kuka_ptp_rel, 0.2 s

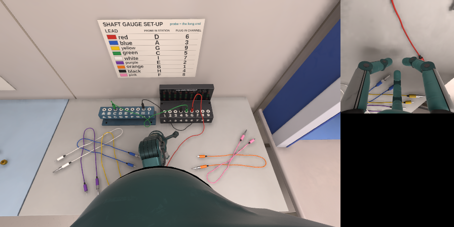R joints -3 -10 130 -12 -82 -164, 371 -9 914, 0 0 -100, -96 27 0, 28, tips 0 -22 152, 19 11 152, -20 11 152. Torso joints 752. Base. Camera 100 -14 1635, 55 -11 -83, -20 -98 0

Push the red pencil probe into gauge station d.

PTP_REL {A1 -0.09, A2 -1.03, A3 1.39, A4 -0.07, A5 0.01, A6 0.07}
GRIP(28.3)
SET_base({forward -19.0, left 0.0, turn_left 0.00})
